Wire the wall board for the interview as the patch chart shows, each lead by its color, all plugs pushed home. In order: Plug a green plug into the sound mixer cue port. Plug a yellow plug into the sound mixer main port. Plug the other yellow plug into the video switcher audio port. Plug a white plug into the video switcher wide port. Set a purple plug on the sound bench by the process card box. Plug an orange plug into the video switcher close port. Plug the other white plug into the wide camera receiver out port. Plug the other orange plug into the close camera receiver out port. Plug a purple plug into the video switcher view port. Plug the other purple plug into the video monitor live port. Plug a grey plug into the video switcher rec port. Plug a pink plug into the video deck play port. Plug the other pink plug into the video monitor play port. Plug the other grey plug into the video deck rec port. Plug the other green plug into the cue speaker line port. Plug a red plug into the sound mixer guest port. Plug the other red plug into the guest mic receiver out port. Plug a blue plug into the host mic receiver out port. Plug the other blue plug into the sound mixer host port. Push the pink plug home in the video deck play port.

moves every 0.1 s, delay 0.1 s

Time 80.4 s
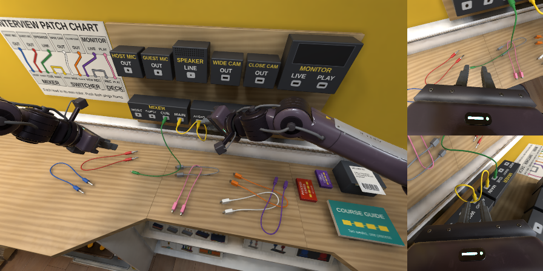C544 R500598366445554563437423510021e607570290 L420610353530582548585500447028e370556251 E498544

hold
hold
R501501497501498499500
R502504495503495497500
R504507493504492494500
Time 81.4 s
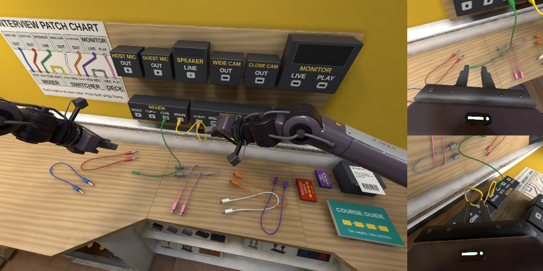C544 R503603361440557556427433489021e611569286 L420610353530582548585500447028e370556251 E498544

R505510489506488493500
R505510490506487492505
R505510490505488492500
R505510490505488493500
R505510489505488493500
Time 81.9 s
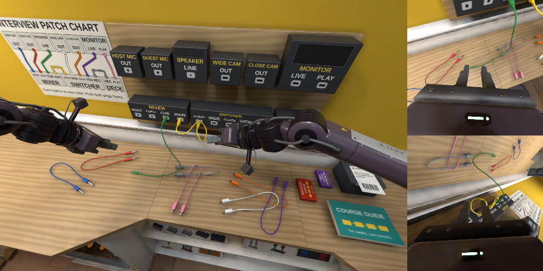C544 R505609356436560548423447465026e614569282 L420610353530582548585500447028e370556251 E498544

R506510488505488492500
R506509489506488492500
R505510489506488492503e501495500
R505511489505488492500
R505510490505488493500
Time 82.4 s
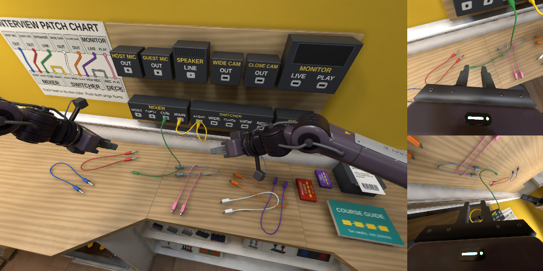C544 R508615350435565539427463442026e615567281 L420610353530582548585500447028e370556251 E498544

R506510490505488493500
R506511489505488492496
R506510489505488492500
R506510490506488492497
R506510490506488492500
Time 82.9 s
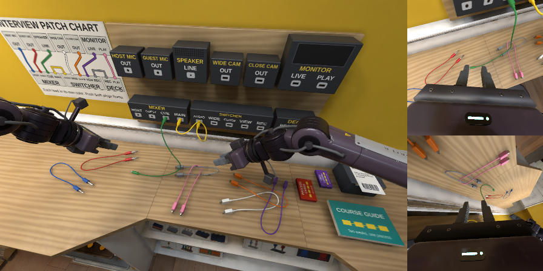C544 R511621345437571531439479424025e616566280 L420610353530582548585500447028e370556251 E498544

R506510489505488493500
R506510490505488493500
R507510491505488493500
R506513490504487494500
R505516489503486496500
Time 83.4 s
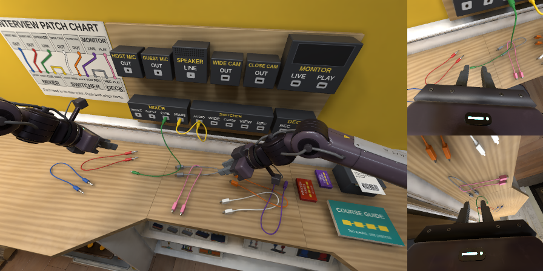C544 R514627340441577525457496410026e616566280 L420610353530582548585500447028e370556251 E498544

R504518489502485499500
R504520489501485500500
R503521489500485501505
R502521489500485501500e495503506
R503521490500485501500
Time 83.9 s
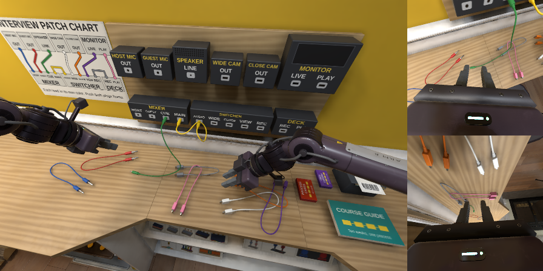C544 R516637334438578510484500401026e615568280 L420610353530582548585500447028e370556251 E498544

R504520490501485501500
R505521489500485501497
R505520490500486501500
R504516492500489500500
R503511493500492500500
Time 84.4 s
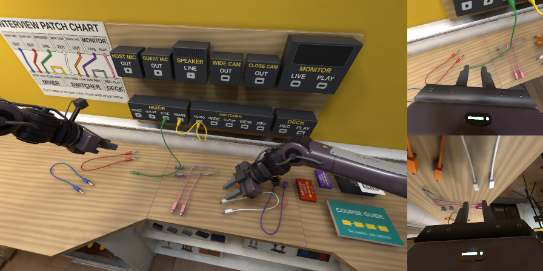C544 R518649329436577492512500401031e612570284 L420610353530582548585500447028e370556251 E498544

R501505496
R501501498500499500500
hold
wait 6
R500500499
hold
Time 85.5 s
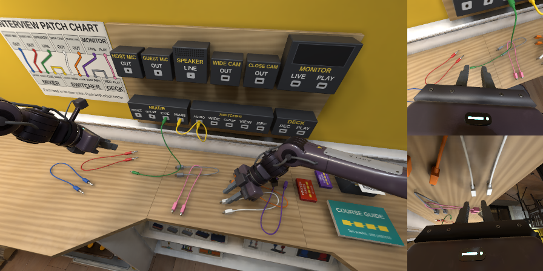C544 R518652328437577487520500402028e611571285 L420610353530582548585500447028e370556251 E498544

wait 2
R500500499
R500503499
R501505499
R501505499
R501505500
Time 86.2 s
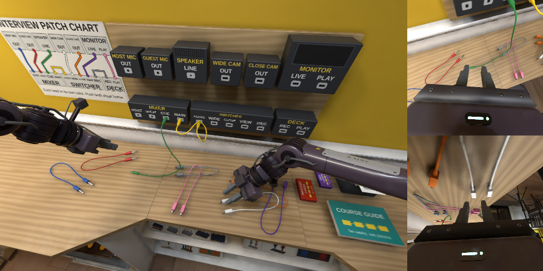C544 R518654328437577487520500402028e610572285 L420610353530582548585500447028e370556251 E498544

R501505500500500500503
R500505500
R500505500
R501505500
R501505499501500500503
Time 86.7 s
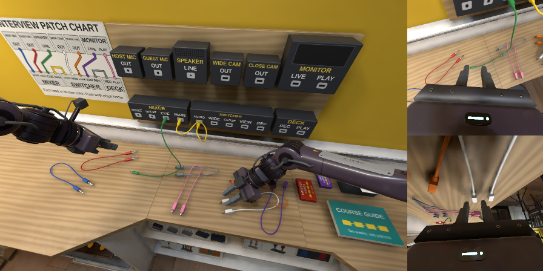C544 R518657328437577487520500402029e609573286 L420610353530582548585500447028e370556251 E498544

R500505499501500500494
R500505499
R500505499
R500505499500500500504
R500504499
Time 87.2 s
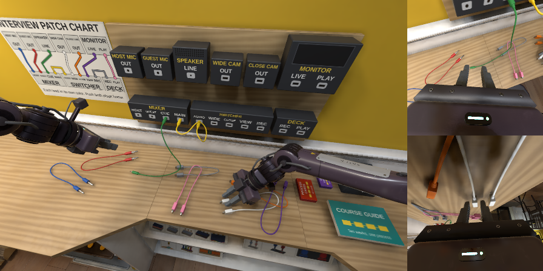C544 R518661328437577488520500402025e609574286 L420610353530582548585500447028e370556251 E498544

R501503499
R501502499
hold
R500500499
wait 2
R501500499500500500476
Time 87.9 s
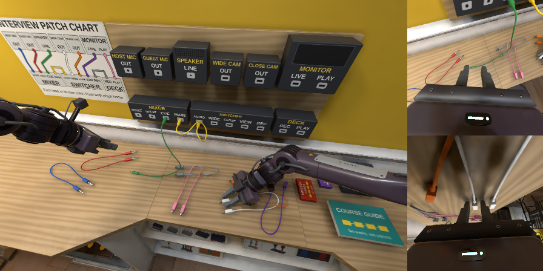C544 R518662328437577488520500402025e608575286 L420610353530582548585500447028e370556251 E498544

hold
hold
hold
hold
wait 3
R500490500498502502500
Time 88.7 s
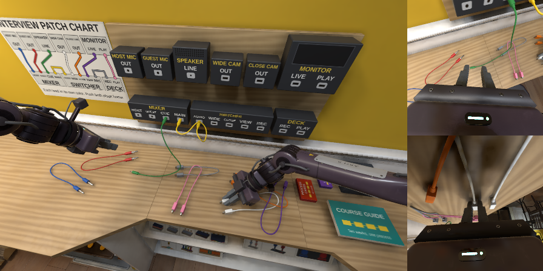C544 R518662328437577487520500402011e608575286 L420610353530582548585500447028e370556251 E498544

R499480502496504504500
R499470505494507506500e506491497
R499463506492509508500
R498464506491510509500
R496471506491510509500
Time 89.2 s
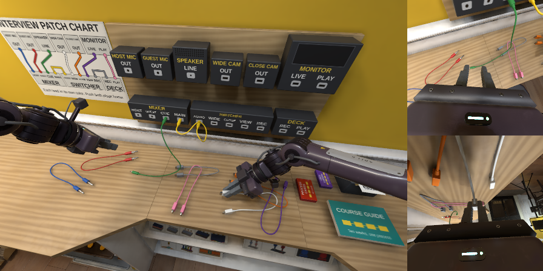C544 R518648331428569488508491401011e611572284 L421610353530582548585500447028e370556251 E498544

R495478506491510509500
R495484506491510509500
R495488506491510509500
R495489506491510509500
R496489506492511509500
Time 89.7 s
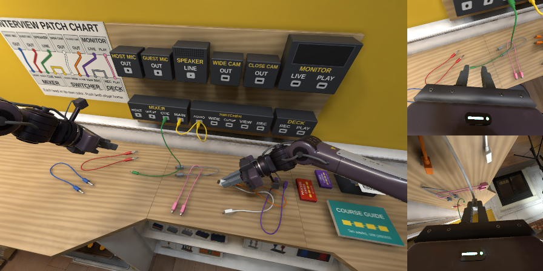C544 R515638335416554492492474404011e614573280 L420610353530582548585500447028e370556251 E498544

R496489506492511509500
R496488506491510509500
R496488506491510509500
R496488507491510509500
R496488507491510509500
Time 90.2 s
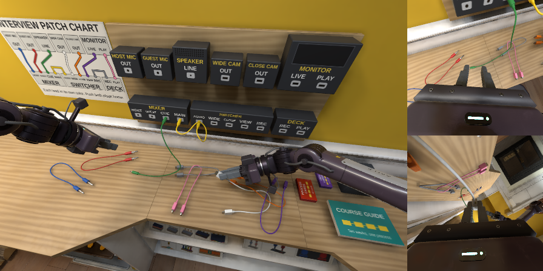C544 R512632339408538502480455413011e616577275 L420610353530582548585500447028e369556251 E498544

R496489507492511509500
R496489507492511509500
R496488507491510509500
R496489507491510509500
R496489508491511509500
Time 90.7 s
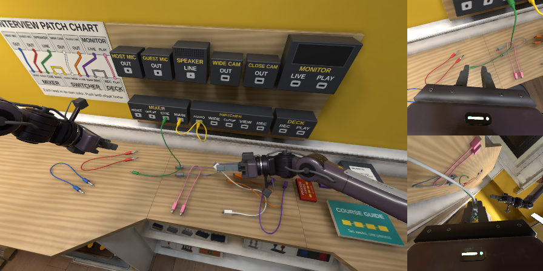C544 R510626343404524515473437427011e617581271 L420610353530582548585500447028e369556251 E498544

R496488508491511509500
R497488507492510509500
R498489508492510509500e499505497
R498489508491510509500
R497489507491510509500
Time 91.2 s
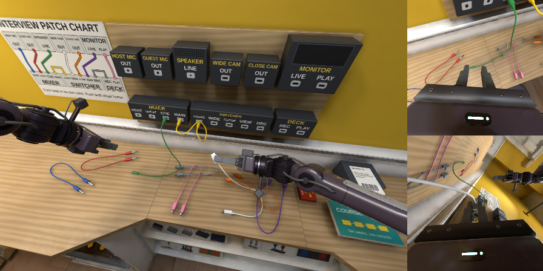C544 R508620348406512531472421445011e617585267 L420610353530582548585500447028e369556251 E498544

R497489507491511509500
R497489508491511509500
R498489508492510508500
R498489508492510508500
R497490508491511509500
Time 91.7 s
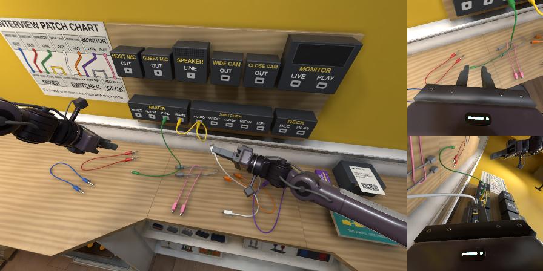C544 R506615353412504548477409465011e616589264 L420610353530582548585500447028e370556251 E498544

R497489508491511509500
R498490508491510509500
R498490507491510509500
R499490507492511509500
R500491508492511509500
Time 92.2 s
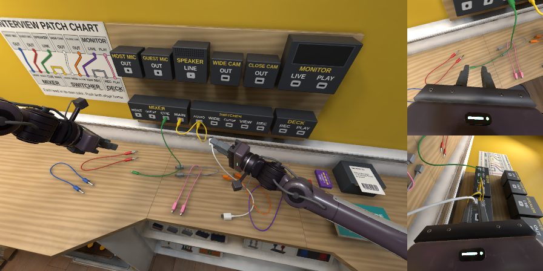C544 R504609358423500564488402486011e613594263 L420610353530582548585500447028e370556251 E498544

R501491513491510508500
R501491518492509507500
R502493520495506505500
R503498518
R503499510500501501500
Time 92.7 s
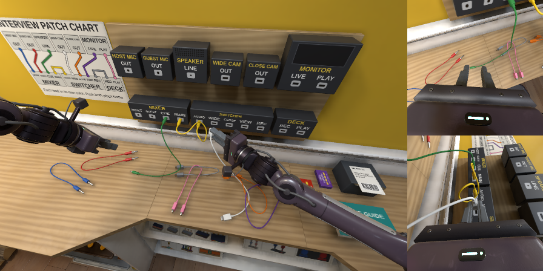C544 R505606367434500575499400500011e609599265 L421610353530582548585500447028e370556251 E498544

hold
hold
R500499498500500500500
R500499499e500497504
hold
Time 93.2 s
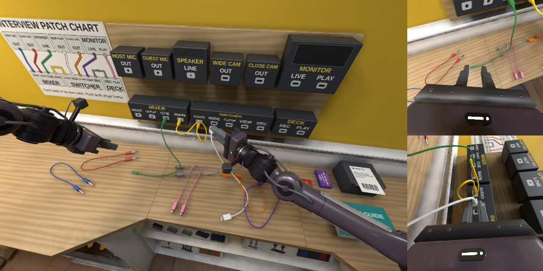C544 R505606369434500575500400500011e607600266 L420610353530582548585500447028e370556251 E498544

R502499501
R502500502
R502499503
R501499503
R501499503
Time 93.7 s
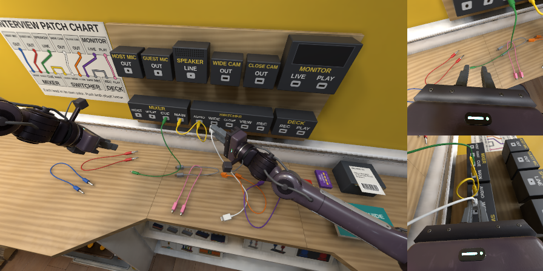C544 R505606370434500575500400500011e607599267 L421610353530582548585500447028e370556251 E498544

R502499503
R502499502
R502500502
R502500502
R501499502
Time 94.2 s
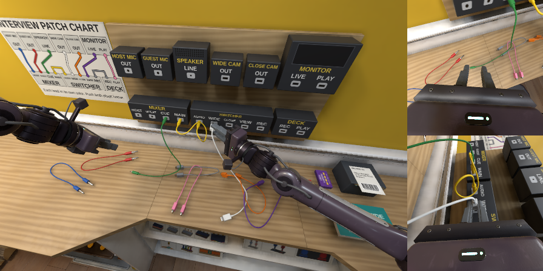C544 R506606372434500575500400500011e607599268 L420610353530582548585500447028e370556251 E498544

R501500502
hold
R501500500500500500500
hold
hold
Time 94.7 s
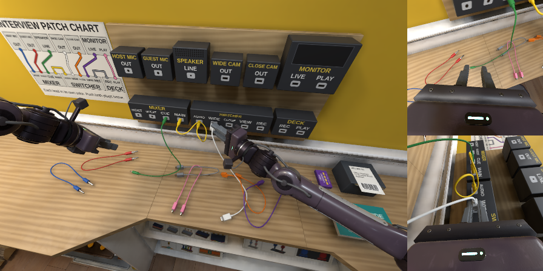C544 R506606373434500575500400500011e607599268 L420610353530582548585500447028e370556252 E498544

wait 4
R501500499
hold
hold
hold
R501499500
R501499501
R501500502
hold
R502500503
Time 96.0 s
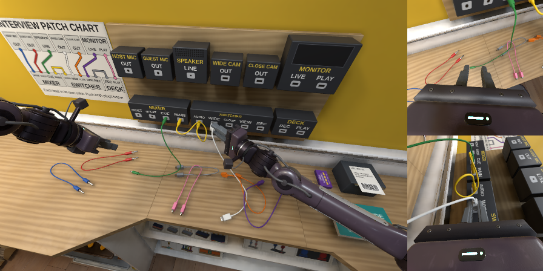C544 R506606373434500575500400500011e607599268 L420610353530582548585500447028e370556252 E498544

R502500504
R501500500
hold
hold
hold
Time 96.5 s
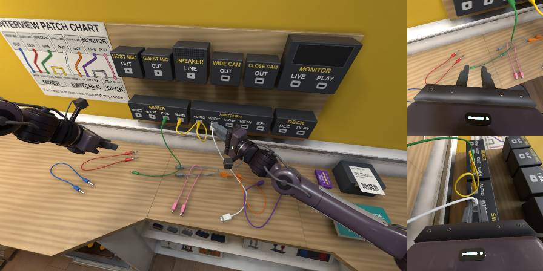C544 R506606373434500575500400499011e607599268 L420610353530582548585500447028e370556252 E498544

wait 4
R500499499
R501499500
R501499501
R501499502
R501499503
R501499504
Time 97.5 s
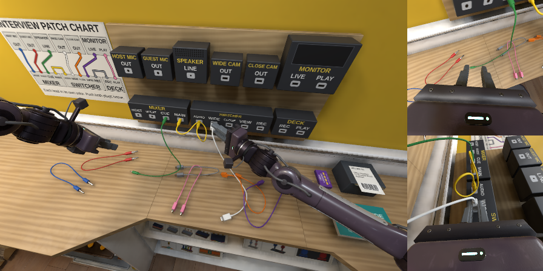C544 R506606373434500575500400500011e607599268 L420610353530582548585500447028e370556252 E498544

R501499505
R501499506
R501499506
R501499506
R501499507
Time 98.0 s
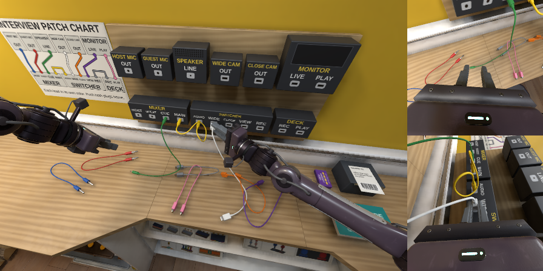C544 R506606374433500575500400500011e606599269 L420610354530582549585500447028e369556252 E498544

R502500508
R502500508
R502500508
R502500507
R501500507
